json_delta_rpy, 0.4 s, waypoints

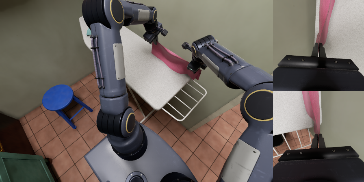R 569 157 1006, 43 0 -90, 90 0 43, 3. L 569 455 1006, 43 -1 -90, -90 0 -43, 3. Camera 19 51 1536, 35 37 -86, 73 -69 0

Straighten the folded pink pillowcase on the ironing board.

{"right": {"position": {"x": 11.6, "y": -6.8, "z": 2.5}, "rotation": {"roll": 0.1, "pitch": -3.0, "yaw": 0.0}, "grip": 0.05}, "left": {"position": {"x": 12.1, "y": -6.8, "z": 2.7}, "rotation": {"roll": -0.1, "pitch": -3.2, "yaw": -0.2}, "grip": 0.05}}
